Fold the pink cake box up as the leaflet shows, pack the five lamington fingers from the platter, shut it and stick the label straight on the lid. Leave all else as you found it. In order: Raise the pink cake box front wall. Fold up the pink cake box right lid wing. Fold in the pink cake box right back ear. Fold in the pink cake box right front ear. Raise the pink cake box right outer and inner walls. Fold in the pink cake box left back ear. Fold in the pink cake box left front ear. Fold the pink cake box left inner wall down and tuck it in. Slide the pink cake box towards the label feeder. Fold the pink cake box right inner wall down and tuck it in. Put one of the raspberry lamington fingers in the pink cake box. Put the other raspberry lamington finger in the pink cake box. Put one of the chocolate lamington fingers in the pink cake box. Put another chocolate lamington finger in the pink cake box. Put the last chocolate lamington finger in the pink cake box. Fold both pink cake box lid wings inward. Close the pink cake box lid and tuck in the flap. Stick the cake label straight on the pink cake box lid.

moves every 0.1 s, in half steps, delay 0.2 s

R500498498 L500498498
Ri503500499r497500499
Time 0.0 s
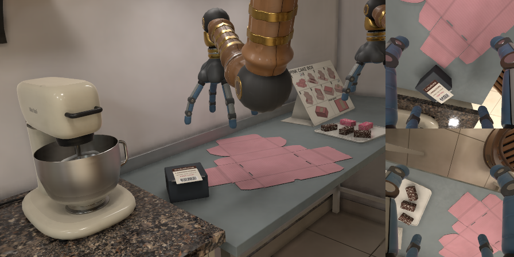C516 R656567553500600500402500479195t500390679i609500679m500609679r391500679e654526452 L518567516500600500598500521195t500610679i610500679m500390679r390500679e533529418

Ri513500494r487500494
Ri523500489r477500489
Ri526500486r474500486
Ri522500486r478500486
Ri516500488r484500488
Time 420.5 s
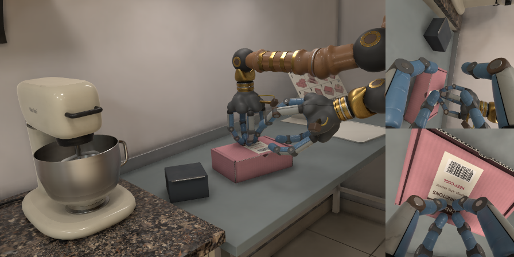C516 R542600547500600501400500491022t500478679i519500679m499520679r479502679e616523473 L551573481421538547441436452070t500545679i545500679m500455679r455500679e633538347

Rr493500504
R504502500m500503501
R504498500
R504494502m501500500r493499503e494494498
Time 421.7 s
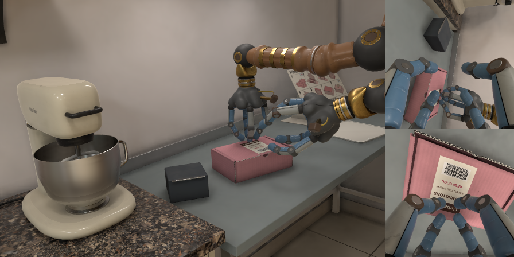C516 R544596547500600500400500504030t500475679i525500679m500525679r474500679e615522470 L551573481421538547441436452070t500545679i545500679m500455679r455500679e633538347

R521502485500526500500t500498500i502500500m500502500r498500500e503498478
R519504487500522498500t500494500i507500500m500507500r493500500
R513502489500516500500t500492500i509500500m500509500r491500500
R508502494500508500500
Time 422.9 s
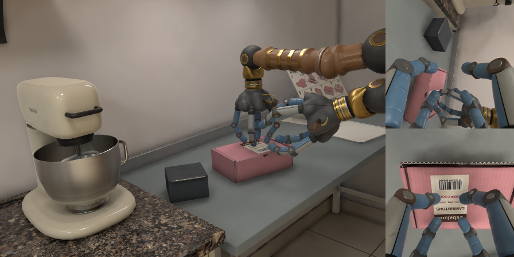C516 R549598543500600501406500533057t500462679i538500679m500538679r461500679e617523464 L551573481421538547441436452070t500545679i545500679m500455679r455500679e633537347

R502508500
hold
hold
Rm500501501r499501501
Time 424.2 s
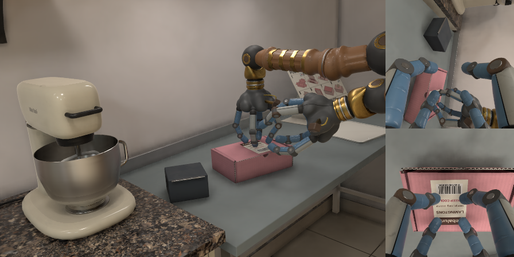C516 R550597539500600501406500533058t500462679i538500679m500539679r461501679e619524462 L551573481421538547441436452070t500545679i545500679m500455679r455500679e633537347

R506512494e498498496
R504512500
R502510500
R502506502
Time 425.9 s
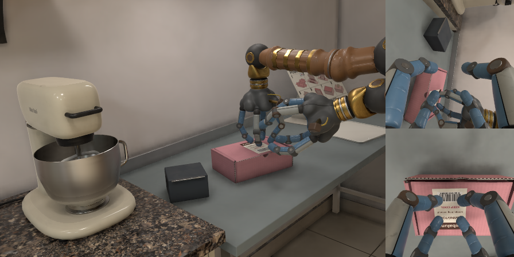C516 R552596536500600501406500533044t500469679i532500678m500533678r468500678e622525458 L551573481421538547441436452070t500545679i545500679m500455679r455500679e633538347

R504504498t500512500i487500500m500487500r513500500
R504506500t500506500i489500500m500492500r506500500
R504506502t500504499i494500499m500494499r506500499
R504506500t500505497i493500496m500493496r508500496
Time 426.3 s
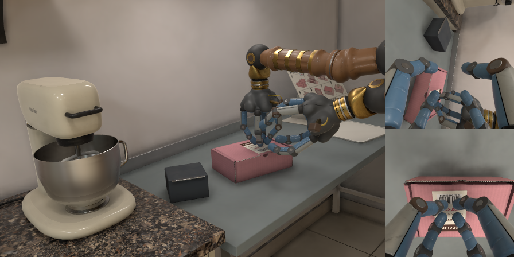C516 R552597535500600501406500533016t500483679i519500680m500519680r481500680e622526457 L551573481421538547441436452070t500545679i545500679m500455679r455500679e633538347

R502508500t500509495i489500493m500487493r513500493
R502510500t500499500i499500500m500499499r501500499
R502510500t500503499i494500497m500494497r505500497
R502508500t500508495i486500492m500487492r513500492
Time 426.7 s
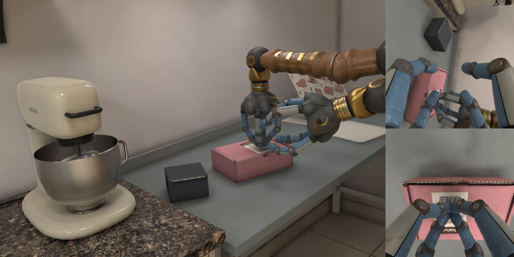C516 R552599535500600501406500533004t500489677i511500676m500512677r488500677e623526457 L551573481421538547441436452070t500545679i545500679m500455679r455500679e633538347

R502506500t500514492i479500487m500480487r520500487
Rt500512492i481500488m500482488r518500488
R504500498t500510494i483500489m500483490r516500490
Ri484500490m501484490
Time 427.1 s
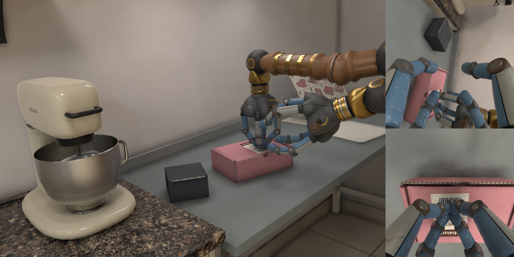C516 R552601535500600501406500533001t500490676i510500676m499511676r490500676e623527458 L551573481421538547441436452070t500545679i545500679m500455679r455500679e633538347

R502500500r515500491
Ri485500490m501485490
Rt500508495i486500491m500486491r513500492
Rm500486492
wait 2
R502494500
R502488500
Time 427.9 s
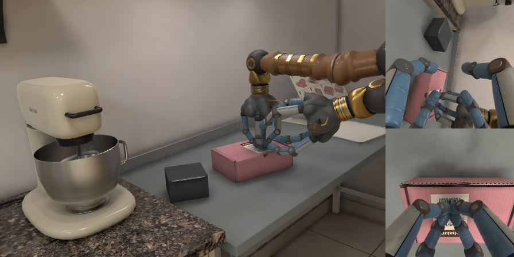C516 R552601535500600501406500533002t500489676i510500676m499510676r489500676e623527458 L551573481421538547441436452070t500545679i545500679m500455679r455500679e633538347

R502482500
R504478500i487500492m501487492
R506476502t500505497i492500495m501492495r508500495e490490495
R506476504t500498501i501500500m501501500r499500500
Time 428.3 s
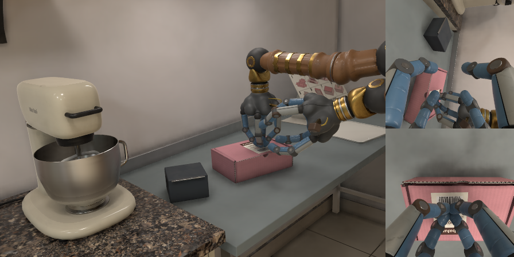C516 R552599535500600501406500533002t500489676i510500676m499510676r489500676e623526458 L551573481421538547441436452070t500545679i545500679m500455679r455500679e633538347

R506470506t500488502i513500502m500512502r488500502
R508464507t500493502i508500502m500507502r493500503
R509458509t500490501i511500502m500511502r490500502
R507454512t500497500i505500501m500505501r496500501
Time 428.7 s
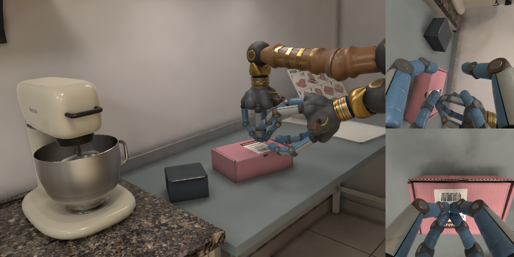C516 R553593535500600501406500533008t500486677i513500677m500513677r487500676e622525456 L551573481421538547441436452070t500545679i545500679m500455679r455500679e633538347

R507452512t500492500i508500500m500509500r492500500
R507452512t500498500i503500500m500503500r497500500
R507456514t500493501i507500501m500507501r492500501
R505460516t500497501i504500501m500503501r496500501e480482507
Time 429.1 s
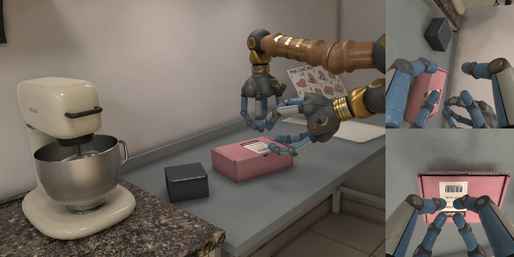C516 R554584538500600501406500533027t500477678i523500678m500523678r478500678e620523457 L551573481421538547441436452070t500545679i545500679m500455679r455500679e633538347

R505468514t500492500i509500500m500508500r491500500
R503478508t500489500i512500500m500512500r488500500
R504488504t500484500i516500500m500517500r484500500
Rt500483500i518500500m500519500r482500500
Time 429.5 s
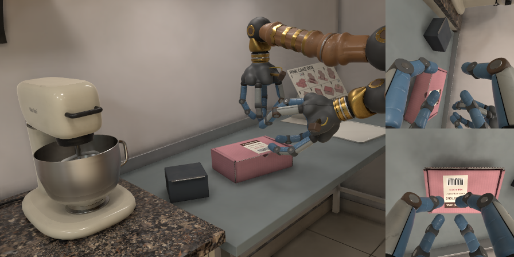C516 R555575541500600500406500533039t500470679i529500679m500529679r471500679e616520458 L551573481421538547441436452070t500545679i545500679m500455679r455500679e633537347

Rt500482500i519500500m500519500r481500500
Rt500485500i517500500m500517500r483500500
Ri511500500m500511500
hold
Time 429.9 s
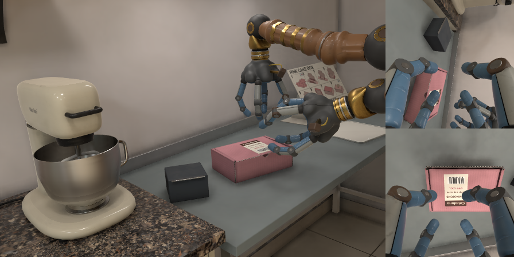C516 R555574541500600501406500533079t500450679i549500679m500549679r451500679e616520458 L551573481421538547441436452070t500545679i545500679m500455679r455500679e633537347

hold
R516494501t500499500i502500500m500501500
R530488500502500502500t500498500i502500500m500502500r498500500
R546482499504500504500t500497500i502500500m500502500
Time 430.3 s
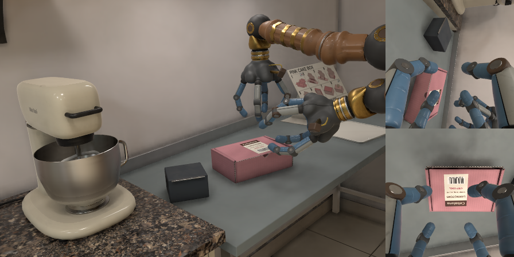C516 R555574541500600501406500533099t500441679i559500679m500560679r440500679e616520458 L551573481421538547441436452070t500545679i545500679m500455679r455500679e633537347

R558478498506500504500i502500500m500502500e520508469
R566474498506500502500t500497500i503500500m500503500r497500500e507490451
R570472498506500502500e501480446
R572474499508500501500t500497500i504500500m500504500r496500500e497474446
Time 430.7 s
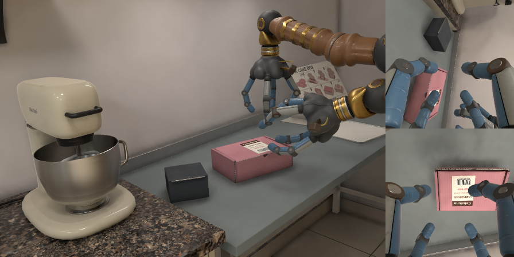C516 R564571542498600504406497533103t500438679i561500679m500561679r439500679e621523454 L551573481421538547441436452070t500545679i545500679m500455679r455500679e633537347

R572476501508500501500i502500500e505484456
R572476501508502501500t500496500i504500500m500504500r496500500e512494465
R570474502506502502500t500498500i502500500m500502500e504486464
R566474498506500500500t500496500i504500500m500504500r496500500e498476464
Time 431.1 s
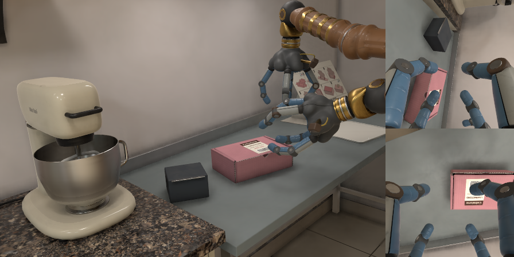C516 R579565542495599509406492533110t500435679i565500679m500565679r436500679e622519442 L551573481421538547441436452070t500545679i545500679m500455679r455500679e633538347

R560476496506500500500t500498500e494468462
R550482497506500500500t500497500i503500500m500503500e496478472
R536488498504500500500
R522494501
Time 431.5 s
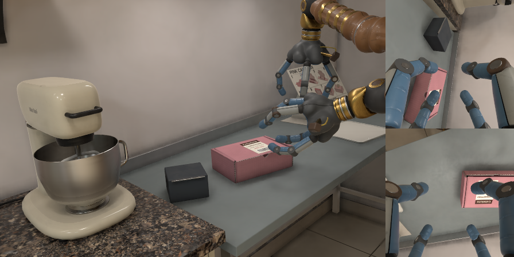C516 R593560542493599514406488533117t500432679i568500679m500568679r432500679e623515434 L551573481421538547441436452070t500545679i545500679m500455679r455500679e633537347

hold
hold
hold
hold
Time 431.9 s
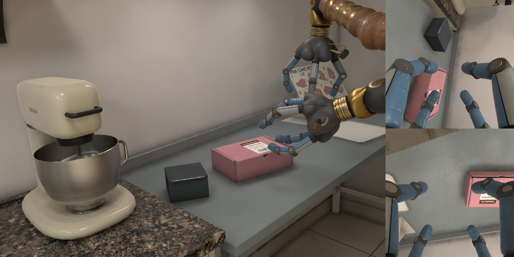C516 R597558542493598516406488532119t500430679i569500679m500569679r431500679e623515432 L551573481421538547441436452070t500545679i545500679m500455679r455500679e633538347

hold
hold
hold
hold
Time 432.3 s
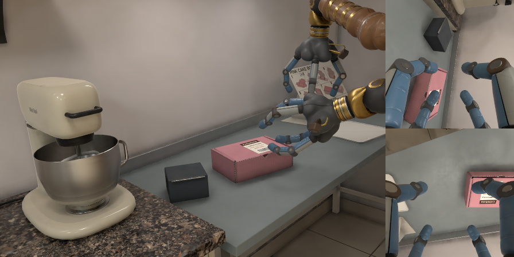C516 R597558542493598516406488532120t500430679i569500679m500569679r431500679e623515432 L551573481421538547441436452070t500545679i545500679m500455679r455500679e633538347

hold
hold
hold
hold
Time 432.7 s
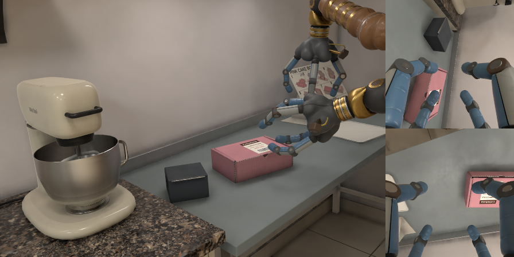C516 R597558542493598516406488532120t500430679i569500679m500569679r431500679e623515432 L551573481421538547441436452070t500545679i545500679m500455679r455500679e633538347

done
